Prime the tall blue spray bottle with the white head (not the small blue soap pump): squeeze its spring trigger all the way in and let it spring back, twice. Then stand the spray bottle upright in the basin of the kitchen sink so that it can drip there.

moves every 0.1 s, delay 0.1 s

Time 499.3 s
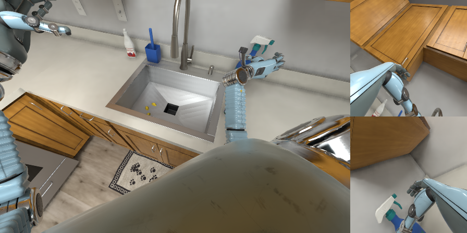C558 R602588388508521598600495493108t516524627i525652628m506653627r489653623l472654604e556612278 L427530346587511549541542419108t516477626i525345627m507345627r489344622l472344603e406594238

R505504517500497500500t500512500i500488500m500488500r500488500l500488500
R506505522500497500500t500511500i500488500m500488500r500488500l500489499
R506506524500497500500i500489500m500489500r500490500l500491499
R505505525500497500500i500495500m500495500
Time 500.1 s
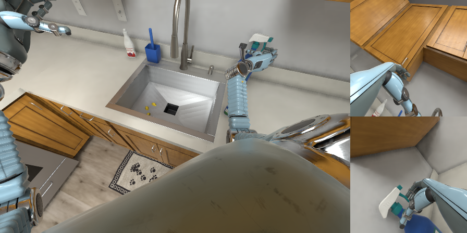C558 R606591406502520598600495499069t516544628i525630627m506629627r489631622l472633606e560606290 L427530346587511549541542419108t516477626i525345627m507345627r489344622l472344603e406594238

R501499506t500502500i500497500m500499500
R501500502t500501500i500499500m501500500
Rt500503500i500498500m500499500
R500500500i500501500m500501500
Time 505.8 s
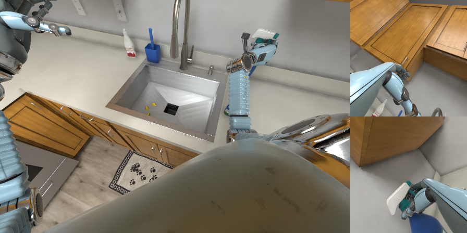C558 R601581402497521598600495504024t515563630i525605628m507603628r489602622l472599606e560607288 L427530346587511549541542419108t516477626i525345627m507345627r489344622l472344603e406593238

R472492489501482500500e519504475
R468491488500480500500e523502473
R466490487500479500500e527498474
R464489486501478499500e531495475
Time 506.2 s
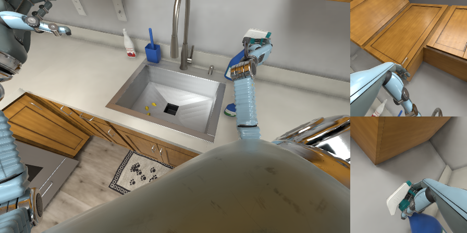C558 R588579397473521594596495529024t516563630i525605628m507603628r489602622l472599606e568608278 L427530346587511549541542419108t516477626i525345627m507345627r489344622l472344603e406593238

R464489485501478499500 L497502498500499500500
R464489485500478500500 L494504497499498499500
R463488484500478500500 L488508496498496499500
R462488484500478500500e536479486 L482512495497494498500
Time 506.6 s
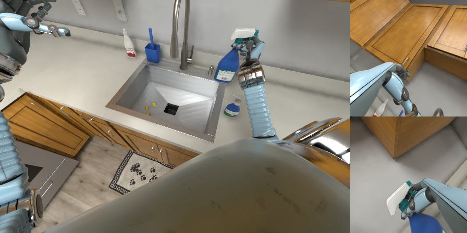C558 R571575391444521580581494558025t516563630i525606628m507603628r489602622l472599606e581605268 L426531346586511550542541419108t516477626i525345627m507345627r489344622l472344603e406594237

R461487483500478499500e537476490 L475517493496492497500
R459487483500478499500e533475495 L471521492495490497500
R457487483500478500500e530475499 L468523491494489497500
R455486483500478500500e528473504 L466523491494488496500
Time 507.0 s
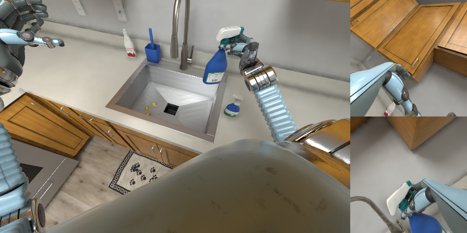C558 R552571383421523558558494581025t516563630i525606628m507603628r489602622l472599606e595596264 L415539344580511559553534422108t516477626i525345627m507345627r489344622l472344603e408597231

R453487482500479500500e524473510 L466524492494488496500
R451487483500479500500 L467525492493488496500
R448488484500480500500 L467525492493488497500
R446488484500481500500 L467524492494488497500
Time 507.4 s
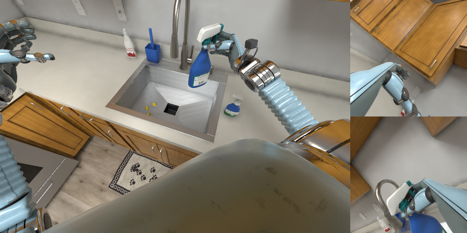C558 R530566374407523530529494596025t516563630i525606628m507603628r489602622l472599606e604585269 L400550341569513572568523431108t516477626i525345627m507345627r489344622l472344603e412601226

R445490486500482499500e501483532 L466524492494489496500
R445491488500483500500e495487536 L467523492494489496500
R444492490500485500500e487494538 L469524493494489497500
R443495491500487500500t503526492r500498501e478500539 L473525495495489497500
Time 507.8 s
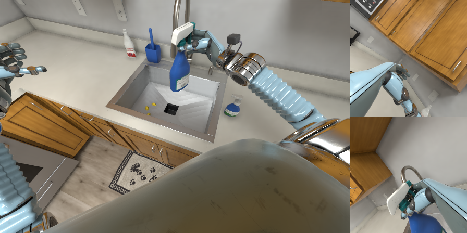C558 R505563367403523503502494600025t516563630i525606628m507603628r489602622l472599606e604580282 L384561338556516581580513442108t516477626i525345627m507345627r489344622l472344603e416604224

R443496494500489500500e470506538 L480525497496491498500
R442498496500491500500e463511537 L488526500496494498500
R442500498500493500500r500497500e456513534 L496527504498496498500
R442501500499495500500e451514530 L503527507499497499500
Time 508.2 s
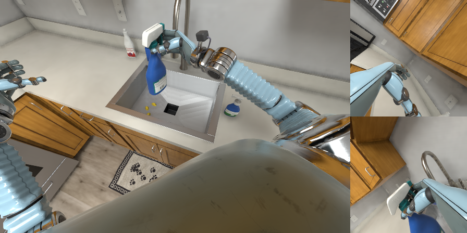C558 R479563363404524486484495599024t516563629i525606628m507603628r489602623l472599606e591583299 L375572337546520587588506452108t516477626i525345627m507345627r489344622l472344603e421606225

R442503503499496500500e447515525 L507523507
R443505504e445514519 L507517505
R443507506e443513513 L505512504
R443507508e441512508 L503507502
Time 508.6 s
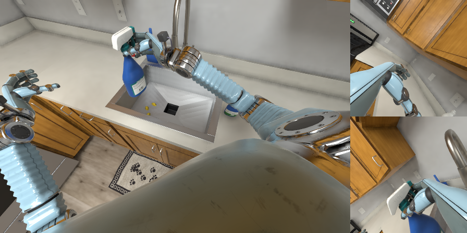C558 R454566363405525480478496597024t516563629i525606628m507603628r489602623l472599606e569589309 L376583340543521588589505455108t516477626i525345627m507345627r489344622l472344603e427609225

R444510509499503500500e440510504 L502503500
R445511510499504500500e440507500 L501501499
R445511511499505501500e440504496
R446512512499506501500e440499494
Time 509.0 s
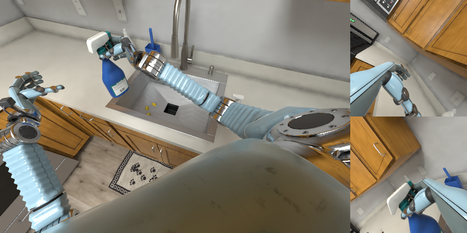C558 R429571367405525482480497598024t516563629i525606628m507603628r489602623l472598606e543593311 L377585341543521588589505455108t516477626i525345627m507345627r489344622l472344603e428610225

R446513514500506501500e443491495
R447514514500507500500e442487493
R453513512499507500500e444486488
R460513509499506501500e451486486
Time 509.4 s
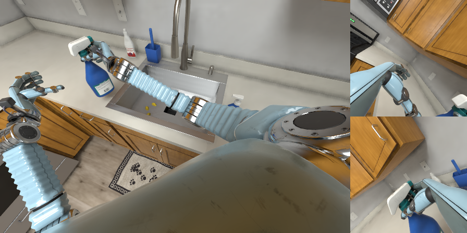C558 R405578374404524489488497599024t516563629i525606628m507603628r489602623l472598606e518590309 L377585341543521588589505455108t516477626i525345627m507345627r489344622l472344603e428610225

R473512505e466487490
R485512502499503500500e481490495
R494510501e491494499
R498510499e497498500
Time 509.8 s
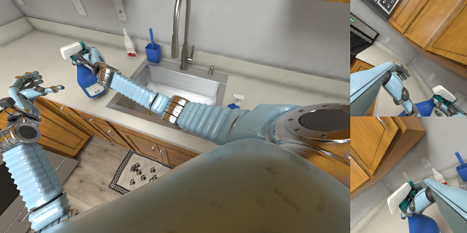C558 R392585377403524495494498600024t516563629i525606628m507603628r489602623l472598606e504585305 L377585341543521588589505455108t516477626i525345627m507345627r489344622l472344603e428610225

R500509499500500500500e499500500
R501507499
R501504499e501499501
R501502499e501498503
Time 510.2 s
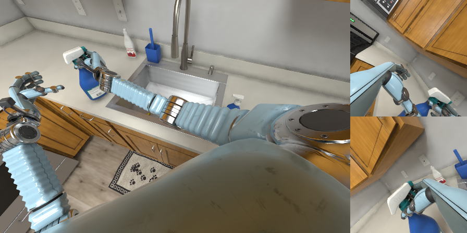C558 R391590377403524495494498600024t516563629i525606628m507603628r489602623l472598606e503585304 L377585341543521588589505455108t516477626i525345627m507345627r489344622l472344603e428610225

Re501499503
R501500500
hold
hold
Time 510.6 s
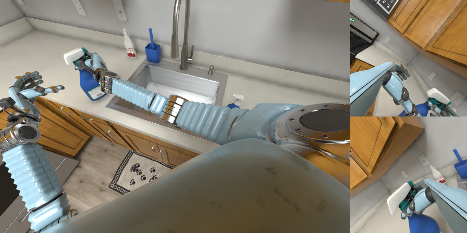C558 R391591377403524495494497600024t516563629i525606628m507603628r489602623l472598606e503585305 L377585341543521588589505455108t516477626i525345627m507345627r489344622l472344603e428610225

hold
hold
L501499500
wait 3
R501501500t500510498i499492499m499494498r500498500
Rt500499500i500499500m500499500r500499500
Rt500497498i500502500m500502500r500502500l500502500
Rt500494498i500505500m500505500r500505500l500505500
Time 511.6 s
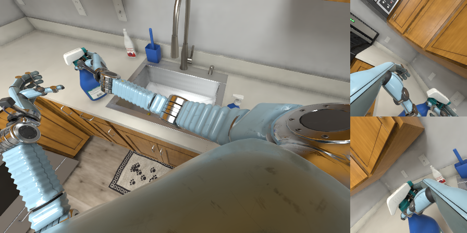C558 R391591377403524495494498600027t516561630i526606628m507603628r489601623l472599606e503585306 L377585341543521588589505455108t516477626i525345627m507345627r489344622l472344603e428610226

Rt500494498i500512499m500511499r500515500l499516500
Rt500483497i499522499m500519500r500522500l500529501
Rt501480499i499529499m500527500r500527500l499537501
Rt500478501i499531500m500531500r500534499l499538498
